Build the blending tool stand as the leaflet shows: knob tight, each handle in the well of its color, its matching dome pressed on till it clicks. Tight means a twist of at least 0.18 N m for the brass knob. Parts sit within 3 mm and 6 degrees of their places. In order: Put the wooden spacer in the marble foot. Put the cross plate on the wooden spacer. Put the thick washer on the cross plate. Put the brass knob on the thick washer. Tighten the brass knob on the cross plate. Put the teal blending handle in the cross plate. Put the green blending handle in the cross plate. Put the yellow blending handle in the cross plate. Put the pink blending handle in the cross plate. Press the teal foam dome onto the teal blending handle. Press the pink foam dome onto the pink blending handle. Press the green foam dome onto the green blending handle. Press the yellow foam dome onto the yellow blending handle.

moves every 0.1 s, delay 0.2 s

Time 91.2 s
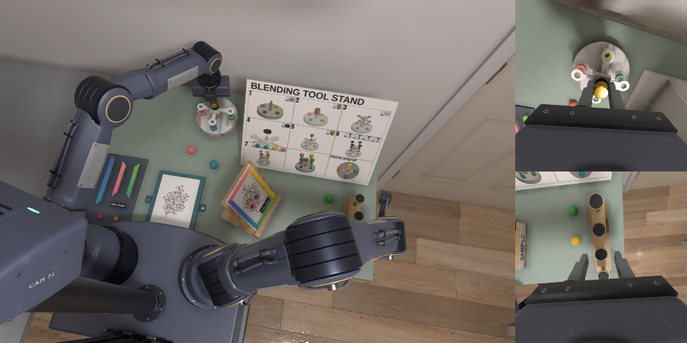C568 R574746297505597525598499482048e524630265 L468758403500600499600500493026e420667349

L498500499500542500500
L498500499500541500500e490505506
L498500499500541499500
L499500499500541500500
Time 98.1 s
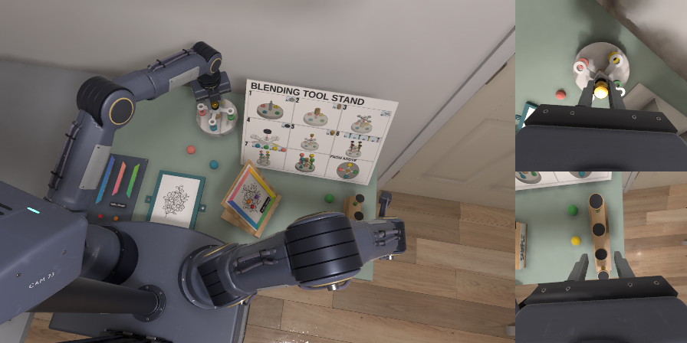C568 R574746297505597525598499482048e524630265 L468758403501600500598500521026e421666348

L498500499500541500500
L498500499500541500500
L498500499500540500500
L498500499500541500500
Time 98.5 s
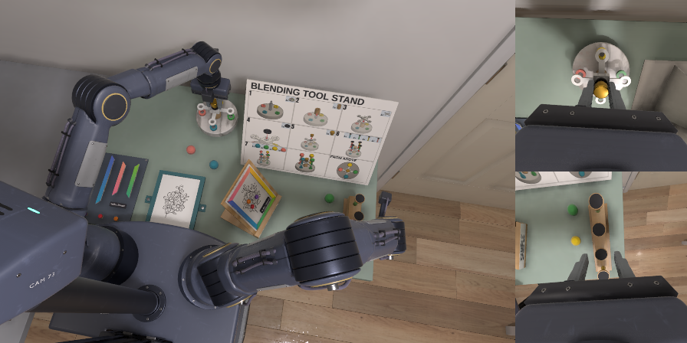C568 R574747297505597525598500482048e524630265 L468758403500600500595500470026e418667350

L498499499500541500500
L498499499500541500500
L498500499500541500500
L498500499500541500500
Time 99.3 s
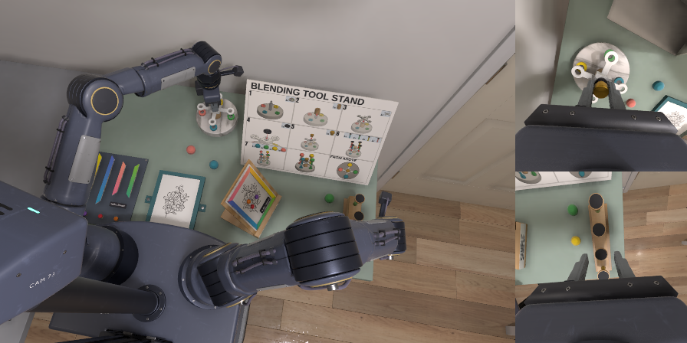C568 R574746297505597525598499482048e524630265 L468758403500600500507500400026e413670354

L498500499500541500500
L498500499500541500500
L498500499500540500500
L498499499500537500500
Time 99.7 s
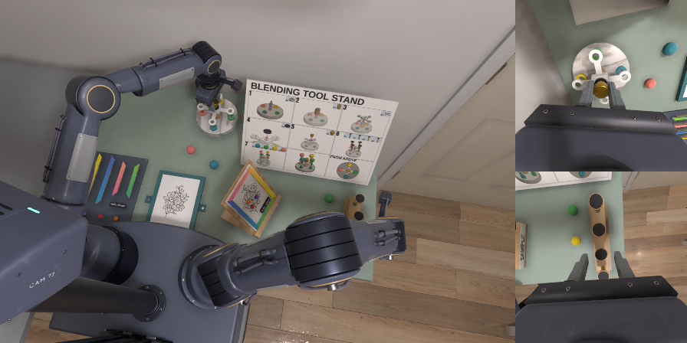C568 R574746297505597525598499482048e524630265 L468758403500600500444500417026e411672356

L498499499500528500500
L498499499500518500500
L498499499500509500500
hold
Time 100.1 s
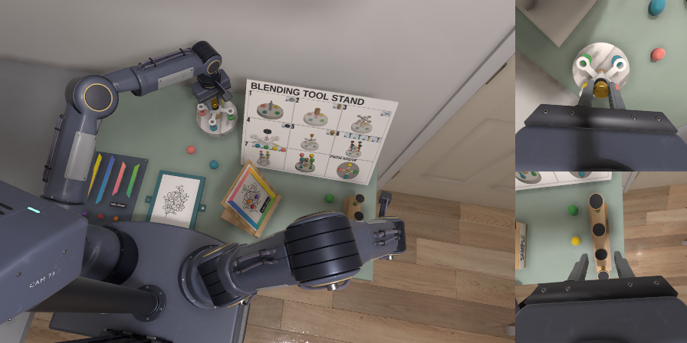C568 R574746297505597525598499482048e524630265 L468758404500600500414500449026e410673357

hold
L498499499500499500512
hold
hold
hold
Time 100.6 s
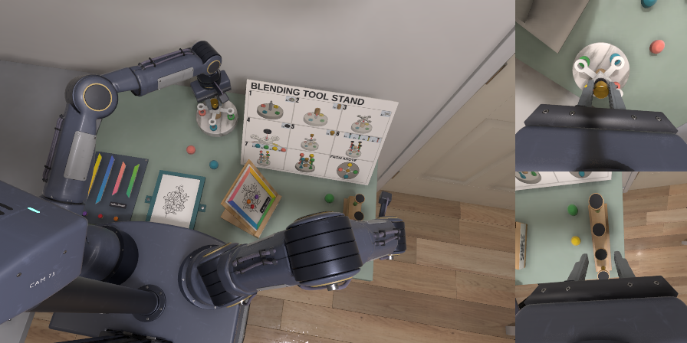C568 R574746297505597525598499482048e524630265 L468758404500600500410500457026e409674357

hold
hold
L500499499500499500500
L500499499500493500500
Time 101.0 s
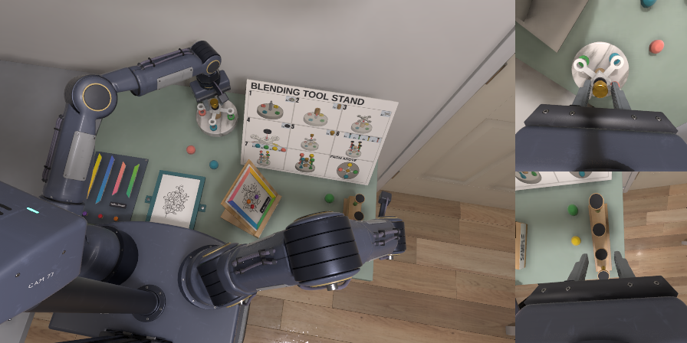C568 R574746297505597525598499482048e524630265 L468758404500600500410500456038e409674357

L499499499500485500500
L499499499501471500500e502498499
L499499499501460500500
L499499499500453500500
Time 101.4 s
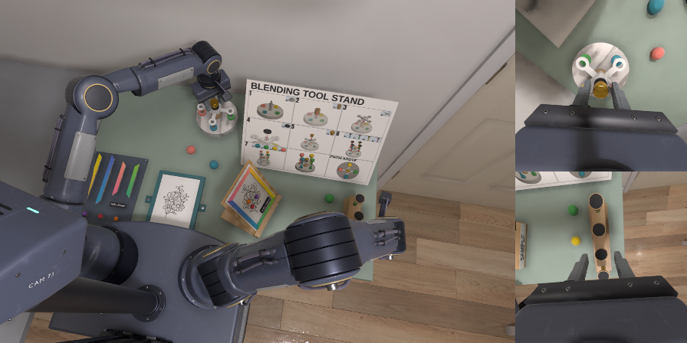C568 R574746297505597525598499482048e524630265 L468758403499600500418499443038e410673356

L499500499500451500500
L499499499500450500500
L499499499500449500500
L499499500500449500500
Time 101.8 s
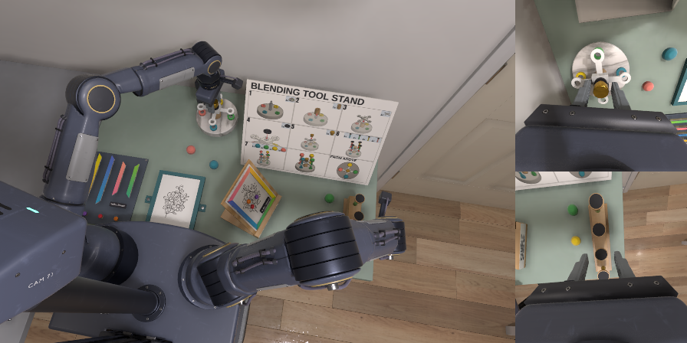C568 R574746297505597525598499482048e524630265 L468758403499600500472500404038e412671355

L499499500500450500500
L499499500500450500500
L499499499500449500500
L499499499500449500500
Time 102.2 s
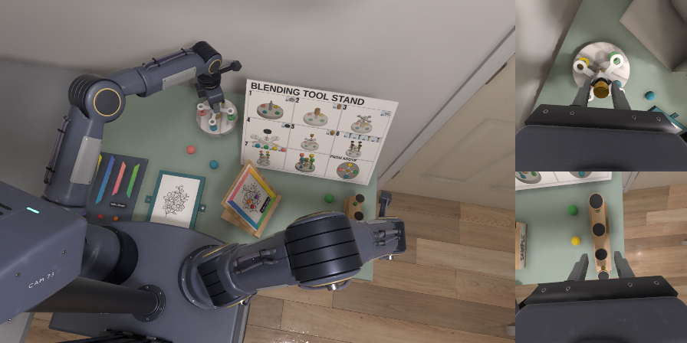C568 R574746297505597525598499482048e524630265 L467758403500600499545499411038e415670353

L499499499500450500500
L499499499500451500500
L498499499500449500500
L498499499501452500500
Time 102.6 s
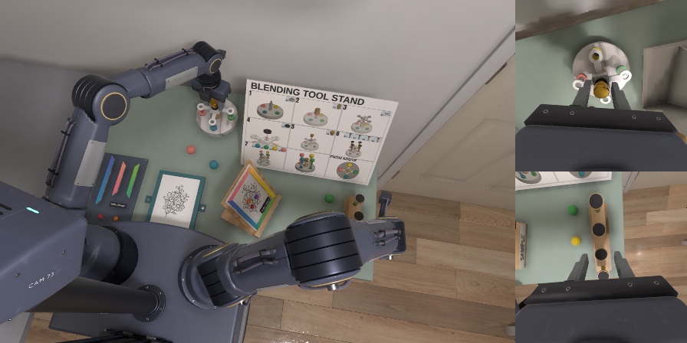C568 R574746297505597525598499482048e524630265 L468758403500600499596500473038e419667350

L499499499501454500500e505499497
L499499499500465500500
L498500500500477500500
L499499499500489500500
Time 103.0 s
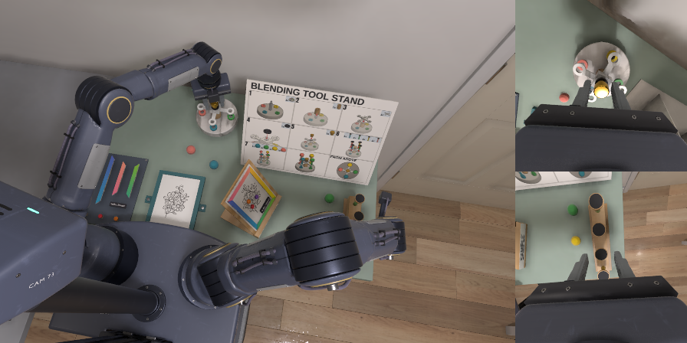C568 R574747297505597525598499482048e524630265 L468758403500600500594500535038e421666348

hold
L499499499
L499499500500501500497
hold
L499500499
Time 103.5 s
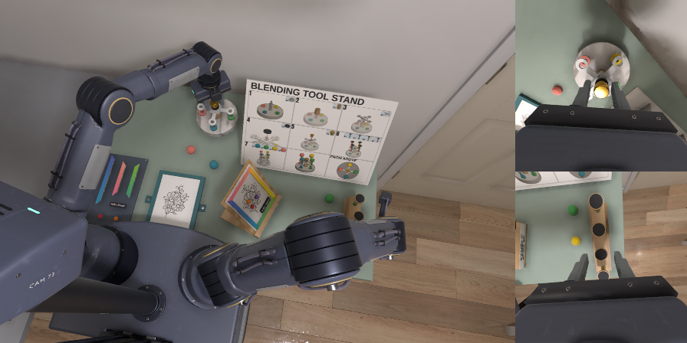C568 R574746297505597525598499482048e524630265 L468758403500600500590500544038e422666348

hold
hold
L499499499500500499497
hold
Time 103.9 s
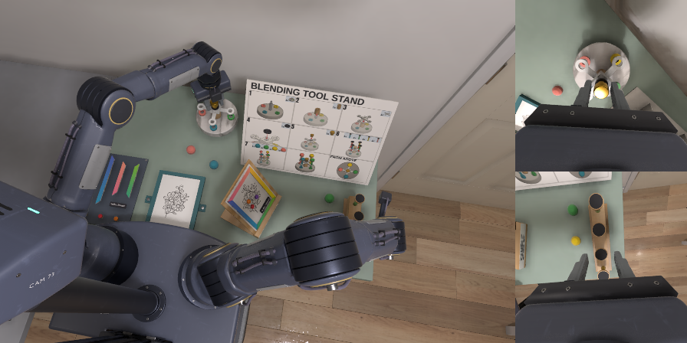C568 R574746297505597525598499482048e524630265 L468758403500600500590500544035e422667348

L498499499500500500497
hold
L499499499500500500497
hold
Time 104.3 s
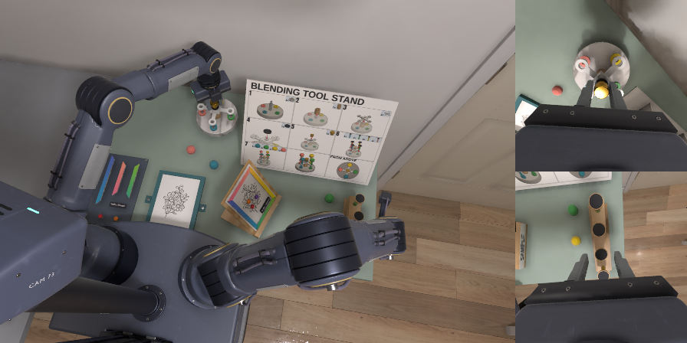C568 R574746297505597525598499482048e524630265 L468758403500600499590500544029e422666348

L498499499500500500497
hold
L498499499500500500497
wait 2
L498499499500505500500
L498499499500512500500
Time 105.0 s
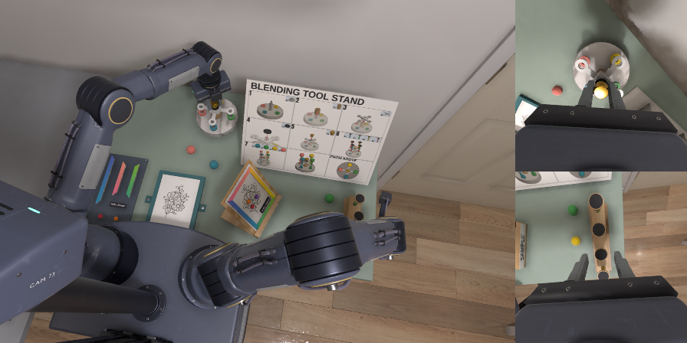C568 R574746297505597525598499482048e524630265 L468758403501600499590500544026e422666348

L498499499500523500500
L498499499500533500500
L498499499500539500500
L498499499500540500500
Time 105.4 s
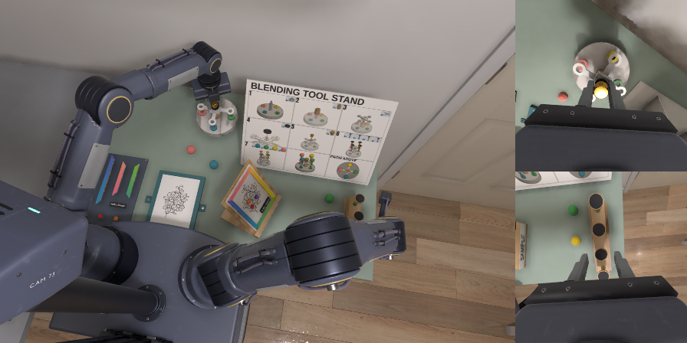C568 R574746297505597525598499482048e524630265 L468758403500600499598500521026e421667349

L498499499500540500500
L498499499500542500500
L498499499500542500500
L498499499500542500500
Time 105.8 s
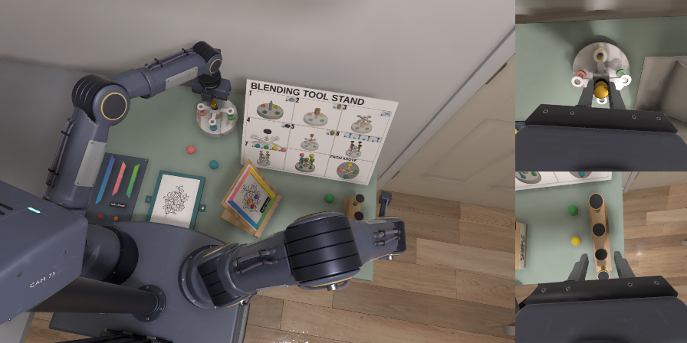C568 R574746297505597525598499482048e524630265 L468758403500600499593500464026e418668350

L498499499500541500500
L498499499500542500500
L498499499500540500500
L498499499500540500500
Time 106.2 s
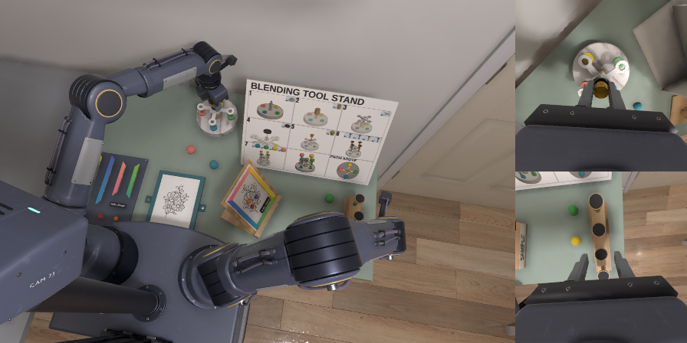C568 R574746297505597525598499482048e524630265 L468758403500600500550500413026e415669353

L498499499500541500500
L498499499500541500500
L498499499500541500500
L498499499500541500500
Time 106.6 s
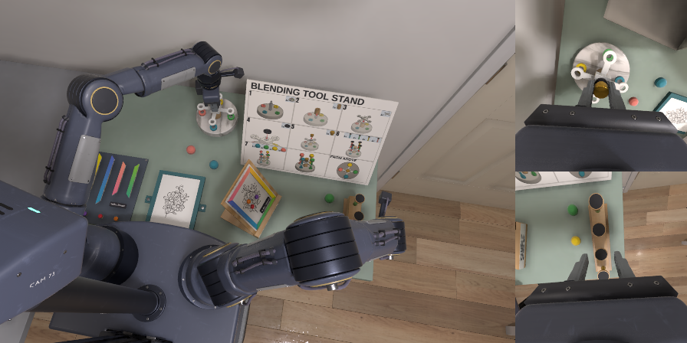C568 R574746297505597525598499482048e524630265 L468758403499600500500500400026e413670354

L498499499500541500500
L498499499500540500500
L498499499500540500500
L498499499500538500500
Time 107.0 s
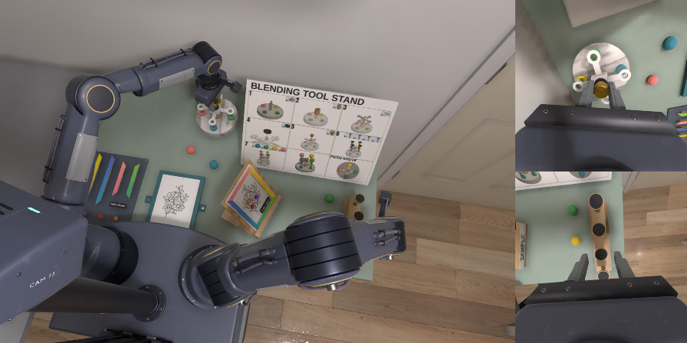C568 R574746297505597525598499482048e524630265 L468758403499600500444500417026e411672355

L498499499500528500500
L498499499500518500500
L498499499500509500500
hold
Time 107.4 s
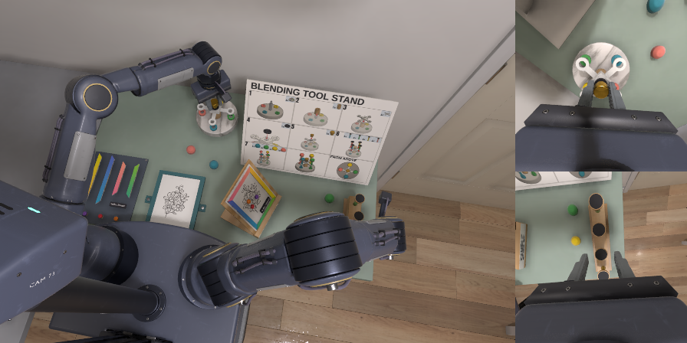C568 R574746297505597525598499482048e524630265 L468758403500600500412500453026e409674357

hold
L498499499500500500512
hold
hold
hold
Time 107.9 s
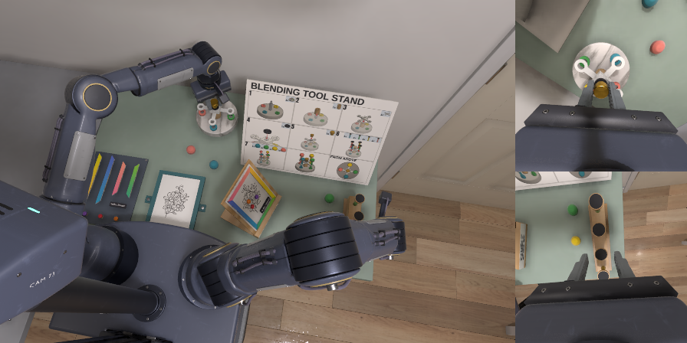C568 R574746297505597525598499482048e524630265 L468758403500600500410500456026e409674357

L499499499500498500500
L500499499500493500500
L499499499500485500500
L499500499500472500500
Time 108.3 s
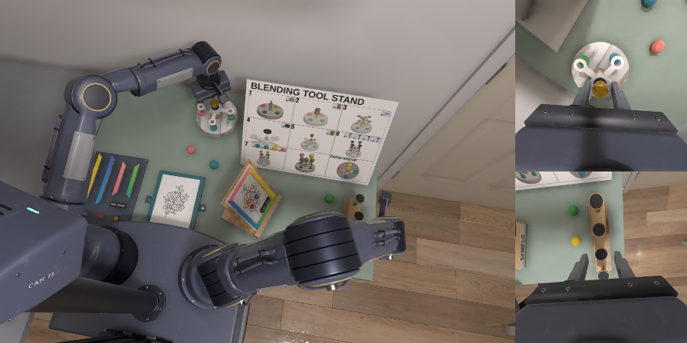C568 R574746297505597525598499482048e524630265 L468758403499600500411500454038e409674357

L499499499500460500500
L499499499500453500500e504497498
L499499499500450500500
L499500499500449500500
